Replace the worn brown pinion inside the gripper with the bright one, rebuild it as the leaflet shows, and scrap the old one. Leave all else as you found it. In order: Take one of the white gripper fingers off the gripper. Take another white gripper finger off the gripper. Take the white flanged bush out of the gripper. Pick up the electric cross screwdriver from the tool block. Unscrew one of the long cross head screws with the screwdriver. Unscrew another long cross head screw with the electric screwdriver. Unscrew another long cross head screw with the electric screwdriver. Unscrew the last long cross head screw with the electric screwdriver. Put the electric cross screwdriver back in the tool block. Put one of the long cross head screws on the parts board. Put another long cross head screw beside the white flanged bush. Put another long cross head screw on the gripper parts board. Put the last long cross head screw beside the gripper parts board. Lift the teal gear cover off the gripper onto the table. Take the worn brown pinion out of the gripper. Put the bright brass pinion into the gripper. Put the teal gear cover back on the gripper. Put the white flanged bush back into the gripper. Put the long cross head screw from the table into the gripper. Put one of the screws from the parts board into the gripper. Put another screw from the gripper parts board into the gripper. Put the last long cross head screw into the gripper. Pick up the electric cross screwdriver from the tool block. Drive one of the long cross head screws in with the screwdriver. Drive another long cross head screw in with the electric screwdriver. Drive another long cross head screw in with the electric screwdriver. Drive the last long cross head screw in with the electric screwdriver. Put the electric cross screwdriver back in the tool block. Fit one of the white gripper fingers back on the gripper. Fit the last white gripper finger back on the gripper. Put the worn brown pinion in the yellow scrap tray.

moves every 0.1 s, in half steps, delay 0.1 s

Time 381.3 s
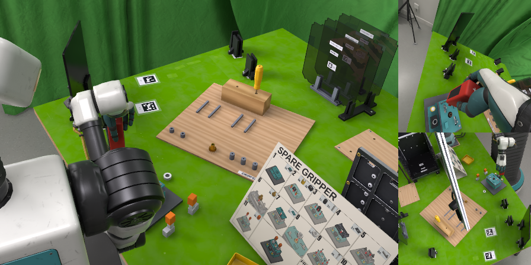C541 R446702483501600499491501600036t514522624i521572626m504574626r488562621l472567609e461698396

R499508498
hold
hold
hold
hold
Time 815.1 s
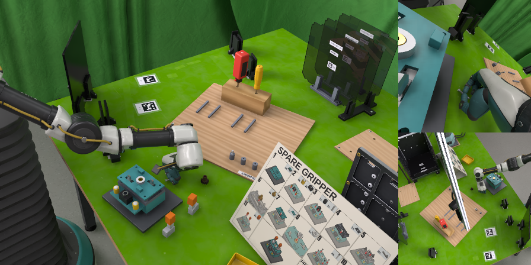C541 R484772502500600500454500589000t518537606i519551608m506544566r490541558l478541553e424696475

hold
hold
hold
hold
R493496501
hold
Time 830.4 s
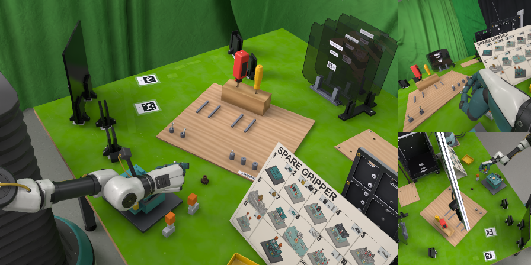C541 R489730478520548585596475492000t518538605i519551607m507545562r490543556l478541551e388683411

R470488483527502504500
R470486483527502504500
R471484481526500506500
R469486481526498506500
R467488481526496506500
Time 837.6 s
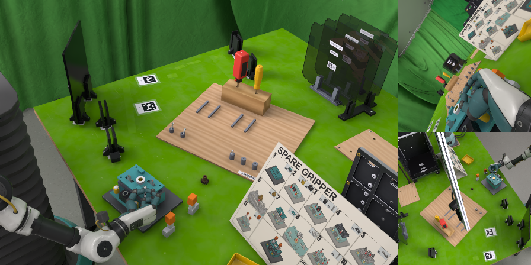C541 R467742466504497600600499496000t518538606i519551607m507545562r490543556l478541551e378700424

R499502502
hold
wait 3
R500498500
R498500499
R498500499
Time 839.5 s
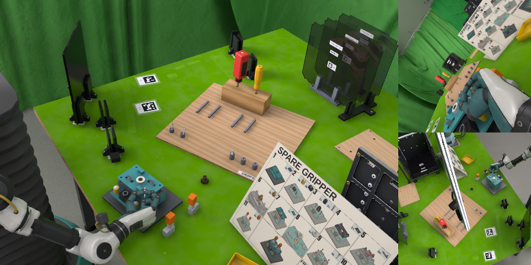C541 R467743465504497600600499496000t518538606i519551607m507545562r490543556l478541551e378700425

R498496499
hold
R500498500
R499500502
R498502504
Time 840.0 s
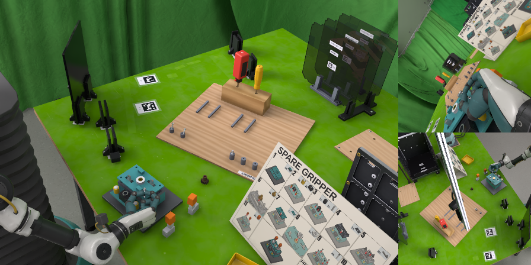C541 R467743464504497600600499496000t518538607i519551607m507545562r490543556l478541551e378700425

R500502504t499504498i501494496
R499504502
R499506502
R499496502
hold
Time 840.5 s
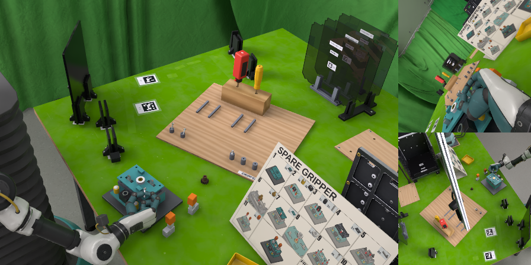C541 R467744465504497600600499496000t518537607i519551607m507545562r490543556l478541551e379701426

hold
hold
hold
hold
hold
R499496502503500499500
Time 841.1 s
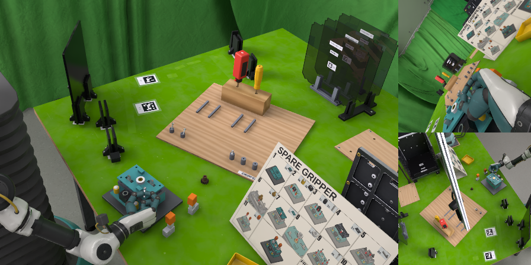C541 R467744465504497600600499496000t517537607i519551607m507545562r490543556l478541551e378700425

R501496503504500497500
R500496504504500495500
R502496505505500494500
R500498504
hold
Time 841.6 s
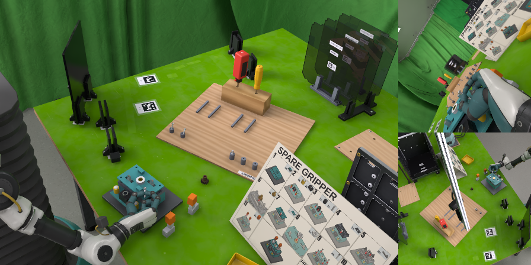C541 R467744465504493600600496496000t517537607i519551607m507545562r490543556l478541551e380702428

R498500504t500505497i501495497
R498500504
R498502504
R498502504
R498500504
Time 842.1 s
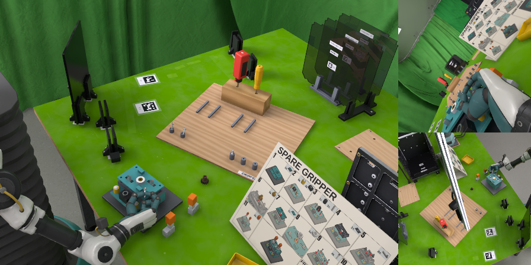C541 R467745465504493600600496496000t517537607i519551607m507545562r490543556l478541551e381702430

hold
hold
Rt500503499i501497499
Rt500501500i500499500
Rt500498500i500502500
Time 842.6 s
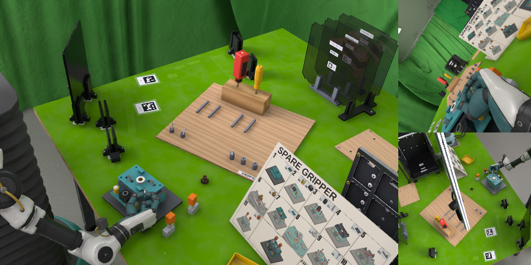C541 R467745465504493600600496496000t517537607i520551607m507545562r490543556l478541551e381703431

Rt500496500i499504500
Rt500491500i498511500m500500502r500499502l500499501
Rt500495500m500498507l500499503
Ri499507500m500498507r500498506
Rt500501499m500499507r500499504l501499505
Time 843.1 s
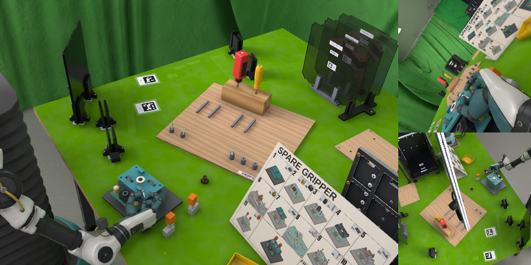C541 R467745465504493600600496496008t517530607i518561608m507544567r490542558l478540553e381703431

Rm500500505
Rm500500504r500500502l500500503
Rr500500502l500500502
Rr500500502l500500502
Rr500500502
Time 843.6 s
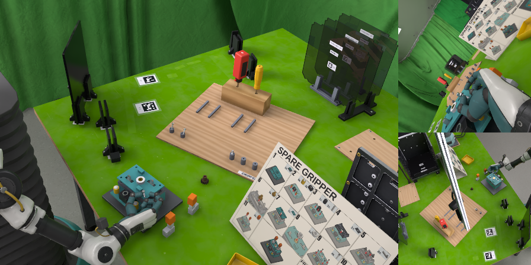C541 R467745465504493600600496496007t517531606i518563608m507543574r490541563l478540558e381703431

Rr500500502
Rl500500501
Rr500500501
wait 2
R498498499
R497498496
R498496495
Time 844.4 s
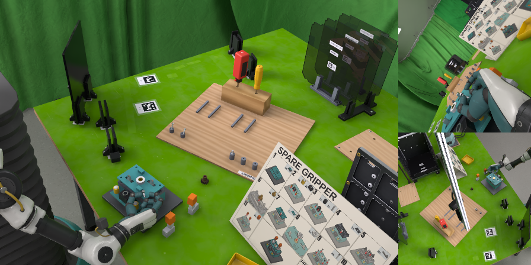C541 R467745465504493600600496496007t517531606i518563608m507543574r490541566l478540560e381703431

R497494492
R498494490
R498496490
R497494492
R495490496
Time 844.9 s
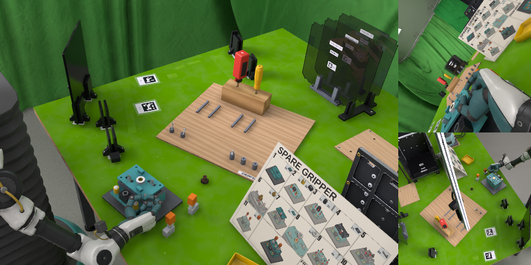C541 R467745462504493600600496496007t517531606i518563608m507543574r490541566l478540560e381702430

R496486498
hold
hold
hold
R500482500497502501500
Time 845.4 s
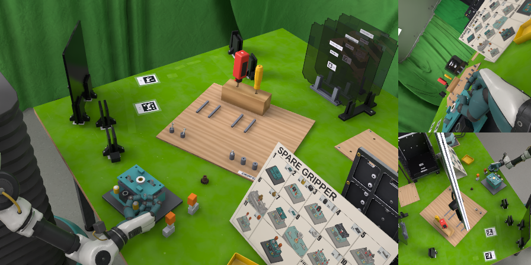C541 R466744461504493600600496496007t517531606i518563608m507543574r490541566l478540560e380701428

R500468500496504500500
R497454501493508501500
R497446505493508501500
R499444515495506502500
R506446523
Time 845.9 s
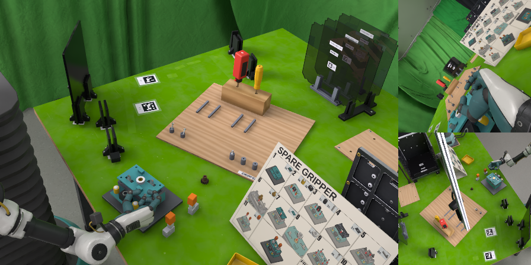C541 R467736461508497600600496492007t517531606i518563608m507543574r490541566l478540560e375694416

R509450527
R511452523500502500500
R508460520
R505470513500502500500
R503482508
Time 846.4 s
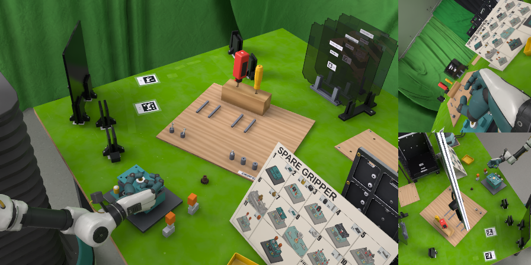C541 R469724466510498600599497490007t517531606i518563608m507543574r490541566l478540560e377682406

hold
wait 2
Rt500499501i500501502m499500501
Rt501493508i499510511m499501510
Rt501480517i501525517m498515535
Rt499466516i504536513m498537547
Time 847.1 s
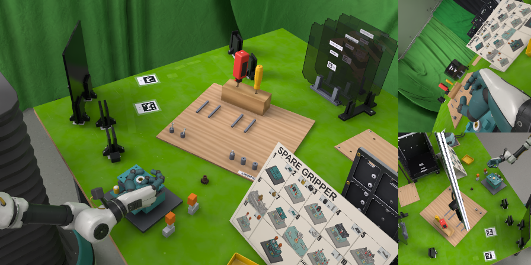C541 R469723466510498599599497490010t517529608i517566612m506543576r490541566l478540560e378680405

Rt499469509i505531505m501558538
Rt498478501i505517500m502544517
Rt498489499i503506499m502526502
Rt498494499m501511499
hold
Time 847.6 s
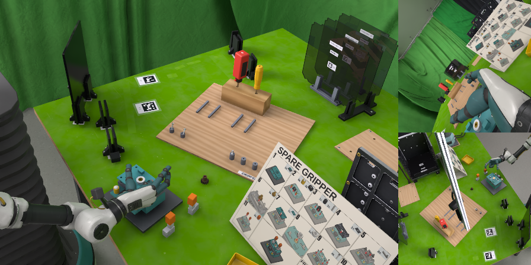C541 R469723466510498599599497490096t516490624i523605624m506600626r490541566l478540560e378680405

Rm500503500
hold
R508500511494502499500t500513502i500488501m500488500
R525508521482506496500t500514502
R537512529473508491500t500514501i500488500m500489500
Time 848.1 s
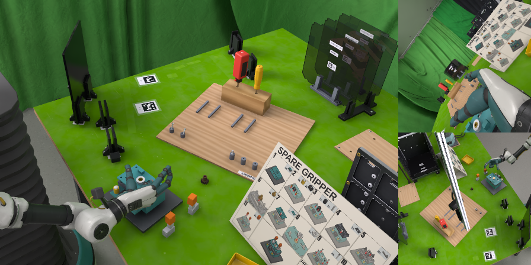C541 R470723467511499599599496489096t515489623i523602625m506603625r490541566l478540560e378680405

R541516534470508492500i500490500m500488500
R539516535470506494500i500489500m500488500
R536514536470504494500i500488500m500488500
R532510534470504494500t500501498i500489500m500488500
R531510533470504494500t500508499i500488500m500488500
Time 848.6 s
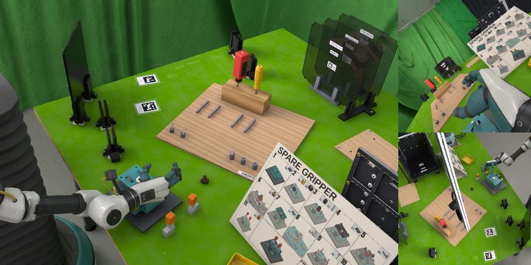C541 R480728475517523596598487486063t515505625i523582626m506583625r490541566l478540560e381685410

R529508532470502494500t500511500i500495500m500493500
R527506531470500494500t500512500i500494500m500495500
R523502529470498497500t500512500m500497500
R521500526472496497500t500500499i500498500m500499500
R517498524475496497500t500504499i500496499m500496499r500500499l501500499
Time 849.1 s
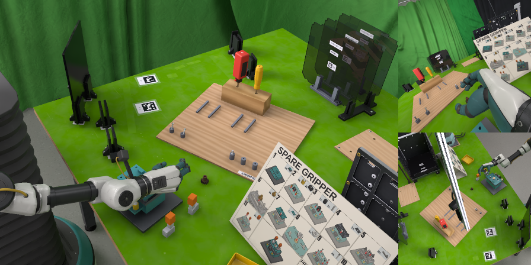C541 R487732482519546587597478490038t515518624i523570626m506571626r490541566l478540560e384690416

R514500527473494496500t500504500i501500500m500499500r500500501l501500500
R513500529473494496500t500504501
R511498528472492497500t500504500i500501500
R511496528472490497500t500502500
R511496528471488499500
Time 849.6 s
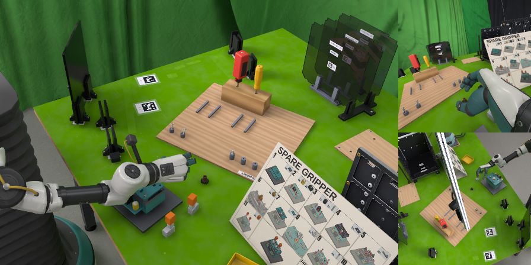C541 R491733488518564575597474499032t515523624i524569625m506569625r490541566l479540560e389692421

R508496529471488499500
R505496527471486499500
R503494526470484497500
R501490525470482497500
R501488525472482497500
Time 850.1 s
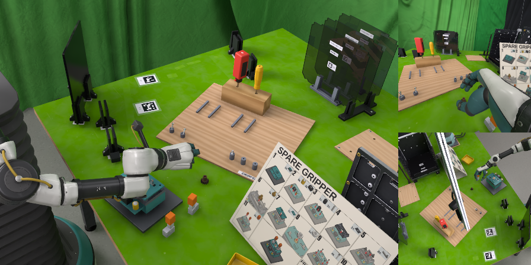C541 R493734494512580559595474517030t515524624i524569625m506569625r490541566l479540560e398688422

R500486522473482500500
R498484521474480498500
R495482520472478497500
R491482518474478498500
R489480517474476498500
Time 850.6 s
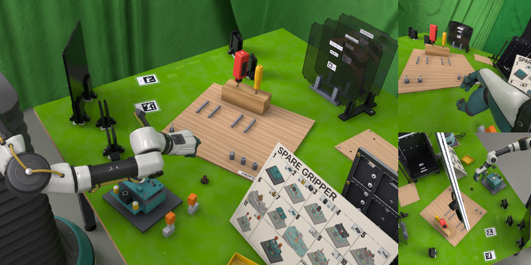C541 R493732498505592539590479539030t515524624i524569625m506569625r490541566l479540560e405685425

R489478517474474498500
R489476517477474497500
R488474514477474497500
R488472512477472497500
R486468511477470497500
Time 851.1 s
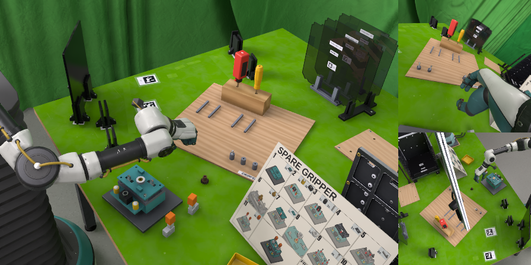C541 R491727501501598519578488561030t515524624i524569625m506569625r490541566l479540560e410684429

R484468510479470498500
R484470510479470498500
R490490538485482499500
R501514574493498501500
R506532597497510501500
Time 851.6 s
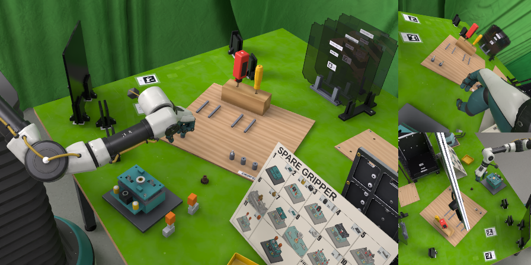C541 R488721504500600501561499579030t515524624i524569625m506569625r490541566l479540560e414684436

R504534600500512500500
R502536599501512498500
R500538596501512498500
R500536596501512498500
R502534595501512498500
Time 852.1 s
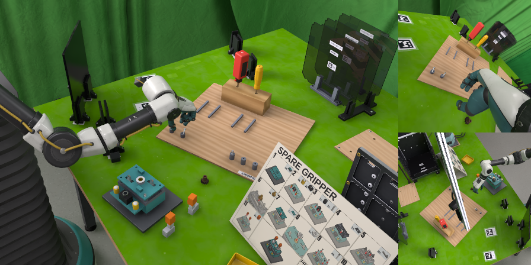C541 R490731529499600500568500573030t515524624i524569625m506569625r490541566l479540560e415694461

R504542587498510499500
R505558576498508499500
R506574565501508498500
R506580556501506498500
R505556536501504498500
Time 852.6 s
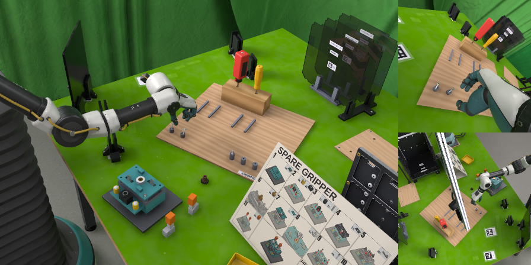C541 R491745550499600500574501567030t515524624i524569625m506569625r490541566l479540560e414695482

R502522514
hold
hold
hold
hold
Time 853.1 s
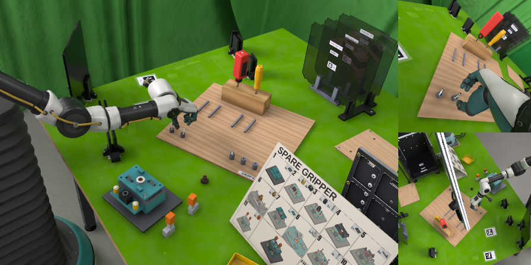C541 R492753555500600500575500566030t515524624i524569625m506569625r490541566l479540560e414693488

hold
R496496498
hold
hold
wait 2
R497500501
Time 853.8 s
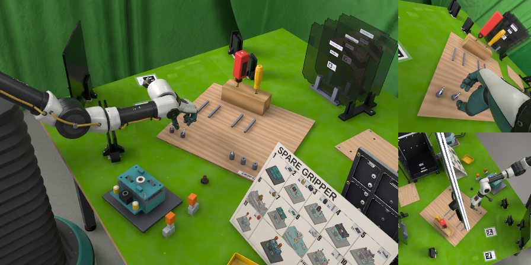C541 R492753554500600500575500566030t515524624i524569625m506569625r490541566l479540560e414693487

R497504501
R496508500500498500500
R496508500
R497508501500498500500
R496508503
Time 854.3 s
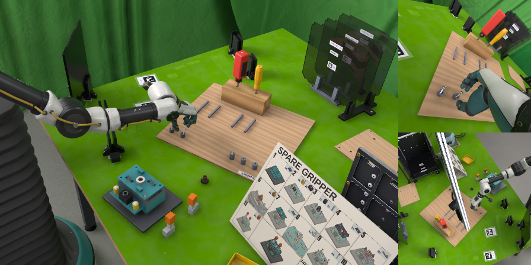C541 R492755554499600500575500566030t515524624i524569625m506569625r490541566l479540560e414693488

R497508501500498500500
R497508501
R497506501500498500500
R497504501
R497502501501498498500
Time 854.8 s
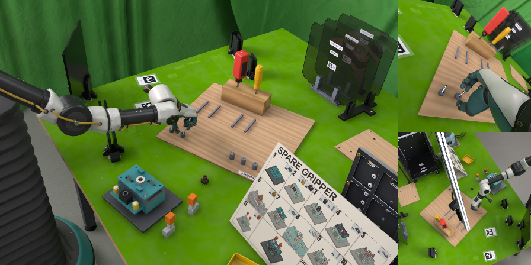C541 R492758555499600500574501568030t515524624i524569625m506569625r490541566l479540560e415692489

hold
hold
hold
Rt500504500i500496500m500495500
R496496498
Rt500504500i500496500m500495500
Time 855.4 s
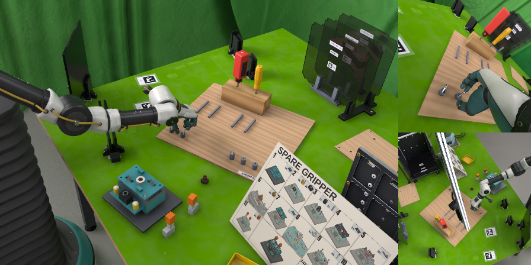C541 R492759555500600500573500568026t515526624i524567625m506567626r490541566l479540560e415692489

R497496496t500504500i500496500m500494500
R496494498t500504500i500496500m500495500
Rt500504500i500496500m500494500
Rt500504500i500496500m500494500
Rt499504500i500496500m500494500
